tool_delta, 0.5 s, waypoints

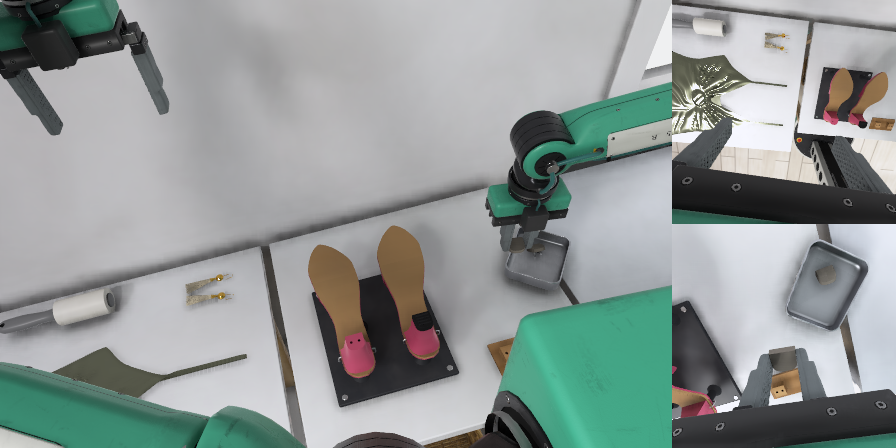R 226 669 520, -1 100 0, 100 1 7, 27. L -288 292 448, 0 100 0, 99 0 16, 110. Camera 1612, -9 75 66, 99 12 0

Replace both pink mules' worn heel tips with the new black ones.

R532568585499500505474 L500500500500500500500
